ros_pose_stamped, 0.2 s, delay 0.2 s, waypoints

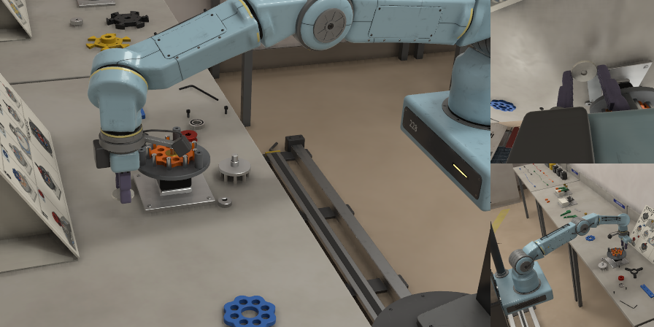R 772 107 57, 0 0 -100, 0 -100 0, 35. Base. Camera 921 1213 743, -26 -83 -49, -96 29 2
pose: {position: {x: 0.7721, y: 0.1066, z: 0.0567}, orientation: {x: -1.000, y: 0.001, z: -0.002, w: 0.001}}
gripper: {position: 0.0345}
base: {forward: 0.0000, left: 0.0000, turn_left: 0.000}

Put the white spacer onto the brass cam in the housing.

pose: {position: {x: 0.7650, y: 0.1011, z: 0.1127}, orientation: {x: -1.000, y: 0.006, z: 0.001, w: 0.002}}
gripper: {position: 0.0292}
base: {forward: 0.0000, left: -0.0005, turn_left: 0.000}
